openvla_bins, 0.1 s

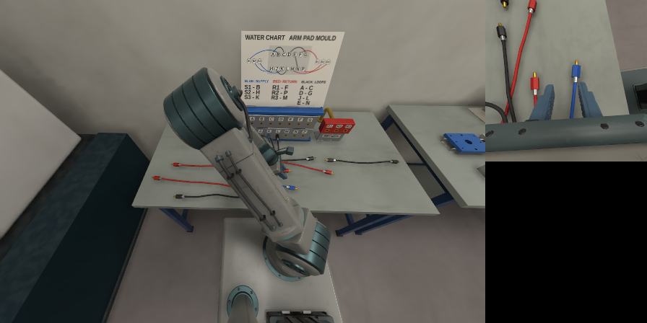R 186 51 729, 58 50 65, -6 82 -57, 34. Base. Head 0 55. Camera 1538, 0 -57 -82

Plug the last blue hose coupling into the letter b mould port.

136 137 133 128 132 134 79 128 128 128 128 128
